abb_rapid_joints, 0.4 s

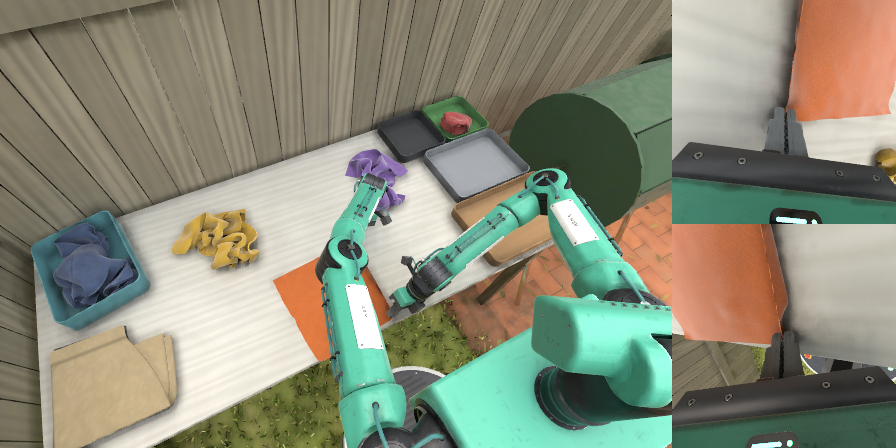R joints 74 32 -113 123 55 -45 101, 373 -2 19, 0 47 -88, 0 -88 -47, 2. L joints 78 -13 -116 33 97 -99 -128, 643 -2 20, -28 45 -85, 0 88 47, 2. Torso joints 665. Base. Camera 144 320 1067, 47 -25 -85, -44 -90 2
T_ROB_R: MoveAbsJ [74.3,32.3,-112.7,123.5,54.8,-45.3,101.2], vmax, fine, tool0;
T_ROB_R: g_MoveTo 2.0;
T_ROB_L: MoveAbsJ [78.1,-13.2,-116.0,33.4,96.8,-98.8,-128.3], vmax, fine, tool0;
T_ROB_L: g_MoveTo 1.7;
Set_torso [664.9];
Set_base [0.0,0.0,0.0];

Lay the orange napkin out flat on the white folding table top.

T_ROB_R: MoveAbsJ [74.9,32.4,-112.7,122.4,56.5,-44.6,99.7], vmax, fine, tool0;
T_ROB_R: g_MoveTo 1.2;
T_ROB_L: MoveAbsJ [78.1,-14.1,-116.4,32.0,95.6,-97.8,-129.0], vmax, fine, tool0;
T_ROB_L: g_MoveTo 0.3;
Set_base [0.0,0.1,0.0];
